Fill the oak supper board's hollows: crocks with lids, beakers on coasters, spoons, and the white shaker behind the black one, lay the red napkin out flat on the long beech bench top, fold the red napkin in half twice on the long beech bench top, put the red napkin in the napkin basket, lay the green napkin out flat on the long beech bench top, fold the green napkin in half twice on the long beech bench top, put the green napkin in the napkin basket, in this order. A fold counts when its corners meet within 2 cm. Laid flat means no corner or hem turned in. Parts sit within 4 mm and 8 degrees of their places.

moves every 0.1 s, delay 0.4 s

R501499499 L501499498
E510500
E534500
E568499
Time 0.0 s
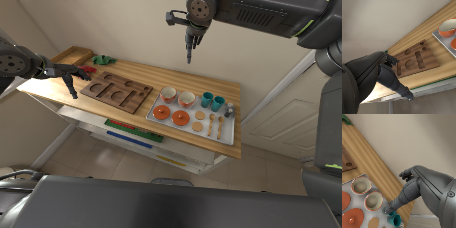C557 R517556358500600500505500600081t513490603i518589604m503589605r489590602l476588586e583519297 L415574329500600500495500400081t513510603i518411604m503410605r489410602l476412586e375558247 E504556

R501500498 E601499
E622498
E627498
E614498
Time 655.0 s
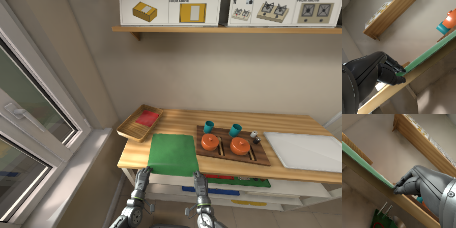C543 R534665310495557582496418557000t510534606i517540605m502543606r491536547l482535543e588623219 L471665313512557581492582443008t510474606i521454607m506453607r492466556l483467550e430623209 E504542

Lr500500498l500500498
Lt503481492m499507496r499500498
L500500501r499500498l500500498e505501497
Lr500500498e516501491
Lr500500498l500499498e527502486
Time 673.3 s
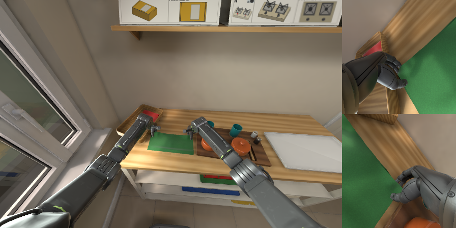C543 R533656367502599483488517598027t513520604i520559605m505559605r491534555l482533550e569604284 L470656372497599483485483403027t513481604i520441605m505441605r492466555l482467550e439607287 E504542

R499491497
hold
hold
hold
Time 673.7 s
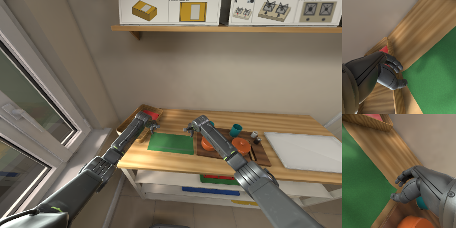C543 R533650367501600492488508599027t513520604i520559605m505559605r491534555l482533550e573605282 L470650372499600492485491402027t513481604i520441605m505441605r492466555l482467550e435608285 E504542

L500499499
R500500498501500500500t500503500i500497500m500498500 L500500498501500500500t500497500i500502500m500503500
R499505496503501500500i500499500m500499500 L502506496503499499500t500495500i500504500m500505500
R499511493505502500500t500507498i500496499m500497499r500500499l501500499 L503512494505498499500m500505500
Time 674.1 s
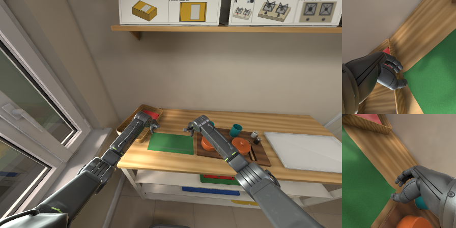C543 R533649367501600493488508599027t513520604i520559605m505559605r491534555l482533550e573605281 L470649372499600492485492401027t513481604i520441605m505441605r492466555l482467550e435608284 E504542

R499518492506505501500t500504500i500495500m500496500r500500501l501500500 L504518495506496498500t500496500i500504500m500505500
R500521493506507502500t500503500m500493500r500500501 L503520497506494497500t500496500i500504500m500505500
R501521498i500496500m500497501l500500501 L501521502t500496500i500504500m500505500
R503520503t500503500i500495500m500496500 L500520505t500496500i500504500m500504500
R506517507i500495500m500496500 L498517508t499496500i500504500
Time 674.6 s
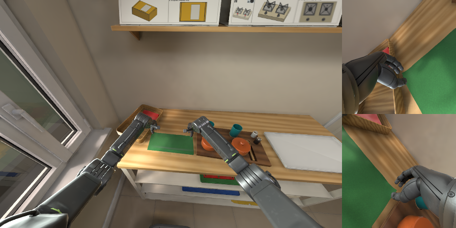C543 R532651366501600496489504599019t513524604i520556605m505557604r491534555l482533549e574608279 L471651372499600496486496401019t513476604i520445605m505446605r492466555l482467550e435610282 E504542

R507515508t500503500i500497500 L497514510501499500500t500498499i499500500m500502499
R507511508t500501500m500499500 L497511508t500493498i499503499m500504498r500500499l500500499
R506508507t500505499i499497499m500498499r500500499l500500499 L497509506t500499500i499500500m500501500r500500501l500500501
R505506505t500501500i500499500m500499500l500501500 L498506504t500495498i500503499m500502499r499500500l500499500
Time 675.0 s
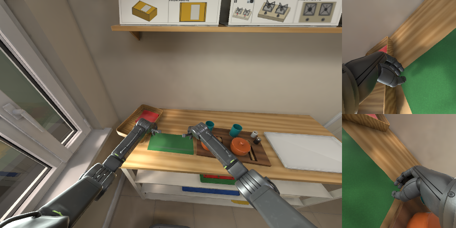C543 R533658366499600500494500600011t513527604i520550605m505551605r491534556l482533550e572610277 L471658373502600500491500400009t513471604i520450605m505451606r492466555l482467550e437612281 E504542

R504504503t500502500i500499500m500499500 L498505502t501491497i499505499m500504498r500500498l500500498
Rt500507498i500496499m500496499r500500499l500500499 Lt501488495i499506498m500506497l501500498
Rt499500500i500499500m500499500r500500501l500499500 Lt501492497r500500498l501500498
Ri500502501m500501501r500500501 Lt501494498i500503499m499503499r500500498l501500498
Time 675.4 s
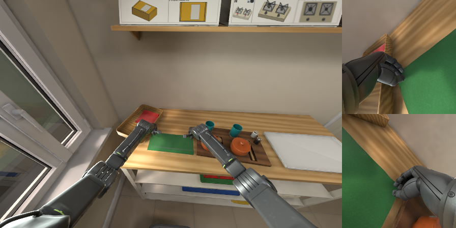C543 R535662369499600500494500600004t513531604i519547605m505548605r491534555l482533550e571609278 L470662375502600500491500400002t513467604i519451605m505454605r492466555l482467550e439611282 E504542

Ri500504501l500500501 Lt499507503i501498501m500495502r500499503l500500502
Rt500498501i500504501 Lr500499504
Ri501504501m500502501 Lr500499504
Ri501503500m500502500 Lt500503501r500500503l500500503
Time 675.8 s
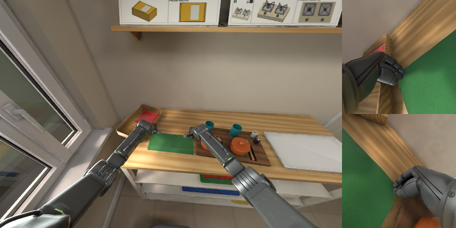C543 R535663370499600500494500600000t513533603i520545605m505546604r491534555l482533550e570609279 L470662377501600501491501400000t513462602i519454604m505457603r492467552l483467547e439610283 E504542

hold
Ll500499502
Lr500499501
R500497499i500499500m500499500 L499501499498500498500
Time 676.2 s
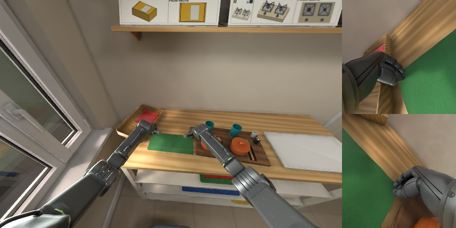C543 R535663370499600500494500600004t512531604i520548605m505547605r491534556l482533550e570609280 L470662377501600501491501400003t512468604i520453605m505452605r492466555l482468549e439610284 E504542

R500493499500500501500t500498500i499500500m500501500 L500498499t500502500i500498500m500499500
R499487499 L500492498
R499482499t500497500i500503500m500503500e507496502 L501486498t500503500i500497500m500498500
R497477497500499499500t500495500i500505500m500505500e508495503 L504478495499503500500t500505500i500495500m500495500r500500499
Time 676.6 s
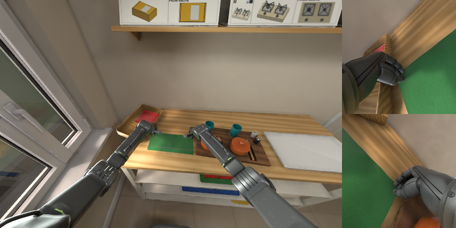C543 R535662370499600500494500600005t512531604i520549605m505548605r491534556l482533550e570609280 L470662377501600501492501400004t513469605i520453605m505452605r492466557l482467551e439610284 E504542

R495474494500498498500t500497500i500503500m500503500e507494503 L506474491500506501500t500503500i500497500m500497500l500500499
R492472491500497498500t500493500i500507500m500507500e506496502 L510472487500509501500t500507500i500493500m500493500
R491474490t500494500m500506500e505497501 L511474485500511500500t500507500i500494500m500493500
R493481492 L509481488
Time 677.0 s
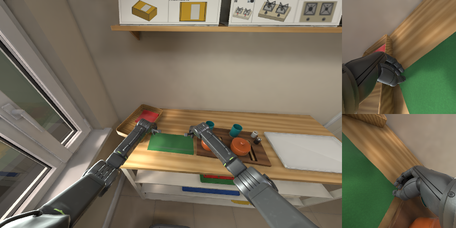C543 R535658369498600500494500600011t512527604i520551605m505551605r491534556l482533550e573608279 L471659375502600500491500400011t512472605i520449605m505449605r492466557l482467552e438610282 E504542

R495489494500499500500
R498495497
L501498498500501500500
hold
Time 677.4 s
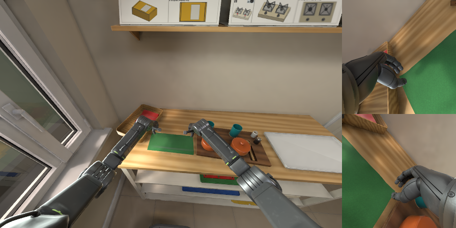C543 R533650367500600500492500600025t512521604i520558605m505558605r491534556l482533550e575607279 L473651372501600500481500402025t512480605i520442605m505442605r492466556l482467551e435610282 E504542

hold
R499499495502499500500t501499500i500501500m500501500 L502499498500503500500t500501500i500499500
R498498490504499500500t501498500i500502500m500502500 L504499497500506501500t500503500i500497500m500498500
R496498482507498501500 L506499495501511501500m500497500
R494497476510497502500t500497500i500503500m500503500 L509498494501515501500i500497500
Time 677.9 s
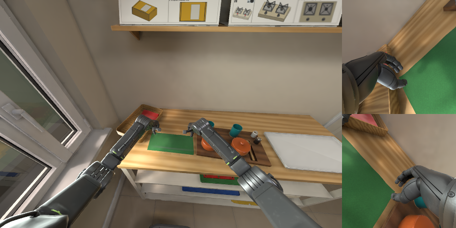C543 R532649367500600500491500600026t512520604i520558605m505558605r491534556l482533550e575607279 L474650371501600500480500402027t512480605i520442605m505441605r492466556l482467551e435610282 E504542

R493496471513496502500 L510498493501519501500t500503500i500497500m500497500
R492495469514496502500t500497500i500503500m500503500 L512498493501521501500
R492495467515496502500 L512498493501522501500t500504500i500496500m500496500
R491495467515496502500t500497500i500502500m500502500 L513499492501522501500i500498500m500498500
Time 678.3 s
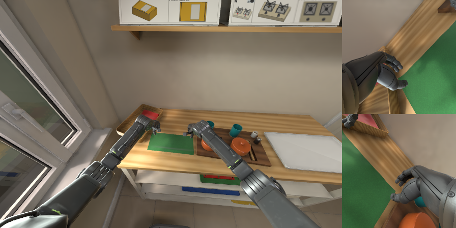C543 R532649363499600506490494599030t513518604i520561605m505561605r491534556l482533550e578610274 L476650370500600500470500404032t512483605i520439605m505438605r492466556l482467551e434610282 E504542

R491495466515495502500 L513499492501522501500t500505500i500495500m500495500
R490496466515495502500t500497500i500502500m500502500 L513499492501522501500t501502500i500498500m500498500
R490497464515496502500t500497500i500503500m500503500 L514499492501522501500t501505500i500495500m500495500
R490499463515497502500e507511460 L514499491501522501500t500502500i500498500m500498500
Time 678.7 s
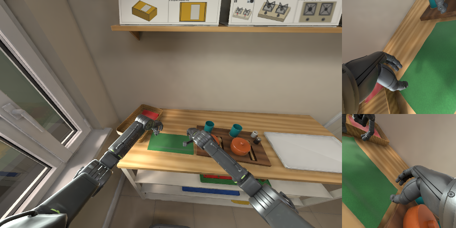C543 R529647354496598522486478597036t513515604i520564605m505564605r491534556l482533550e583615264 L480650369499600501449500414039t512487605i520435605m506435605r492466556l482467551e433609283 E504542

R490501462515497503500t500496500i500504500m500504500 L514500491501523501500t500505500i500495500m500495500
R489503462515498503500t500498500i500502500m500502500 L514500491501523501500t500502500i500498500m500498500
R489504461515498503500t500496500i500504500m500504500 L514501492502523501500t500505500i500495500m500495500
R489504461515498503500t500498500i500502500m500502500 L514502491501522501500t500503500i500498500m500498500
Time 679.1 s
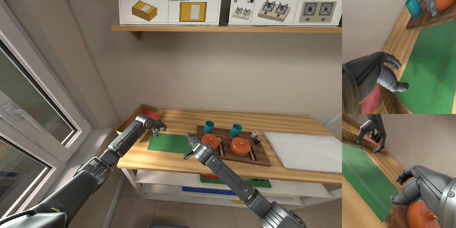C543 R526646344493593537482462591042t513512604i520566605m505567605r491534556l482533550e587619252 L484650367498600502430500428048t513491605i520430605m506430605r492466556l482467551e432607285 E504542

R489504461515498503500t500495500i500505500m500505500 L514502491501522500500t500505500i500495500m500495500
R489504462515498503500t500498500i500502500m500502500 L514503491501522500500t500503500i500498500m500498500
R489504462515498503500t500494500i500505500m500505500e479507444 L514505491501522500500t500505500i500495500m500495500
R490504462516498503500t500498500i500502500m500502500e473505442 L514506491502523500500t500503500i500498500m500498500
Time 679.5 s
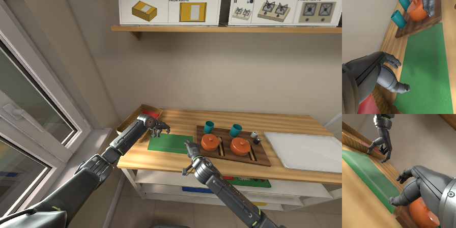C543 R523647333489585551482448583049t512509604i520570605m505571605r491534556l482533550e586623237 L488651365497600504415500448057t513495605i520426605m506426605r492466556l482467551e434606287 E504542

R490506464516498503500t500494500i500505500m500505500e465503441 L514506491502523500500t500505500i500495500m500495500
R491512468515498503500t500498500i500502500m500502500e463500447 L514506491501522500500t500503500i500497500m500497500
R491522476514498503500t500495500i500505500m500505500e478499472 L513506491501522500500t500504500i500495500m500495500
R491530484513498503500e501500502 L513507491501522500500i500497500
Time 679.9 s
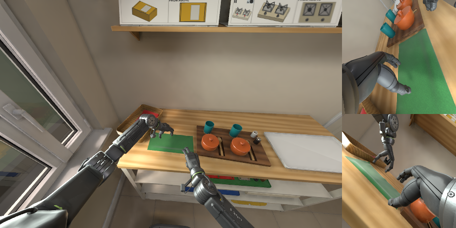C543 R520647322485575564483434573059t512504604i520575605m505575605r491534556l482533550e581625220 L493652363498600506405500470066t513500605i520421605m506421605r492466556l482467551e437604289 E504542

R493533492511497503500e514501521 L512511492501521500500t500503500i500497500m500497500e517490510
R495532496509497502500e515502527 L512515492501519500500
R498528498 L508517494501514500500
R498521498 L505518495500509500500
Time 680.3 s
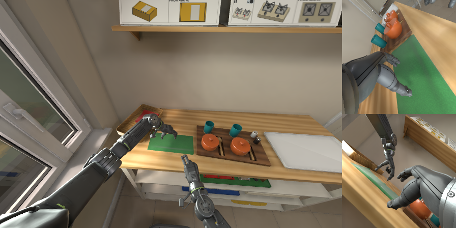C543 R518652314481564575484423562068t512499604i520580605m506580605r491534556l482533550e575625209 L497654360500600508400500493076t512505605i520416605m506416605r492466556l482467551e442602292 E504542

R499513498 L502513497500505500500
hold
R500503499500500500500
hold
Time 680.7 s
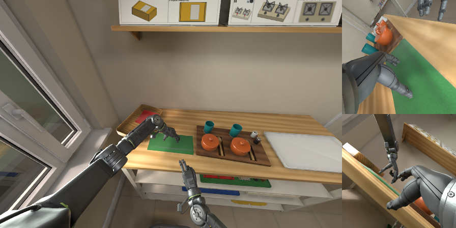C543 R516661313478558579485418556070t512498604i520581605m506581605r491534556l482533550e578626216 L500659358501600509401500511079t512507604i520415605m506415605r492466556l482467551e447600294 E504542

hold
hold
hold
hold
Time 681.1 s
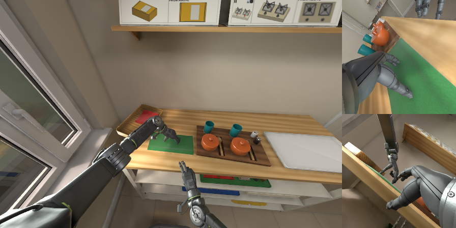C543 R517663313478557579485418555070t512498604i520581605m506581605r491534556l482533550e578626217 L500661358502600508401500513079t512507604i520415605m506415605r492466556l482467551e449599295 E504542

hold
R499500500
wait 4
L500501498
L500503499
L500505499
L500505499
L499504499
L499504499
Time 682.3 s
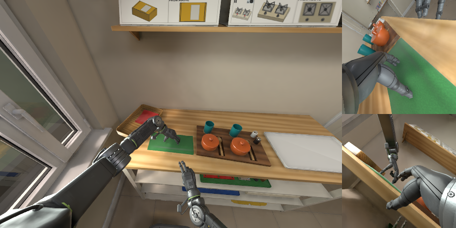C543 R516663313478557579485418555070t512498604i520581605m506581605r491534556l482533550e578626217 L500662358501600508401500513079t512507604i520415605m506415605r492466556l482467551e449599295 E504542

L499503499
hold
Lm499499500
hold
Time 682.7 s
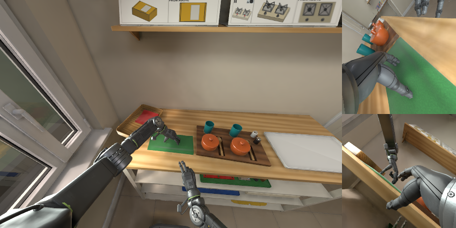C543 R516663314478557579485418555070t512498604i520581605m506581605r491534556l482533550e578626218 L501663359502600508401501513080t512507604i520415605m506415605r492466556l482467551e451599295 E504542

L499502499t501499500
hold
Li500501501
Lm500500501
L500502499500499500500
L500502499500496500500
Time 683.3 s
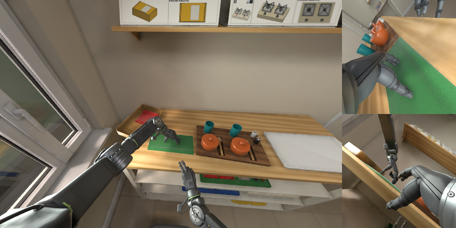C543 R516663314478557579485418555070t512498604i520581605m506581605r491534556l482533550e578626218 L501663359502600508401501513080t512507604i520414605m505415605r492466556l482467551e451599295 E504542

L499502498500493500500
L499502498500490501500t501499501
L498502497500488501500
L499502497500485501500
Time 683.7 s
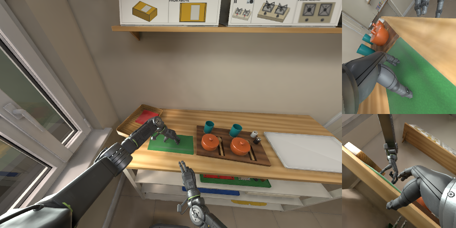C543 R516663314478557579485418555070t512498604i520581605m506581605r491534556l482533550e578626218 L501663359502600508401501513080t512507604i520415606m505414606r492466556l482467551e451599295 E504542

L498502497499484500500i500501500m499501500
L499502497499482500500
L498503497499482500500t501496501i499500500r500500499l500500499
L498502497499481500500t501491502i500503501m500504500r500500497l500500498
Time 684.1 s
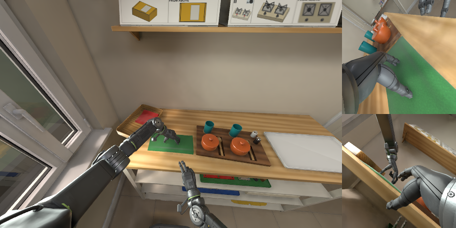C543 R516663314478557579485418555070t512498604i520581605m506581605r491534556l482533550e578626218 L501663358501600508400501503080t512506604i520415606m506414606r492466556l482467551e447602293 E504542

L499502497499480500500i500503501
L499502497499479500500t502493501m500503500r500500497l500500498
L500503497499478499500t502497500i500501500l500500498
L500503496499478499500t503499500m500499500r500500498
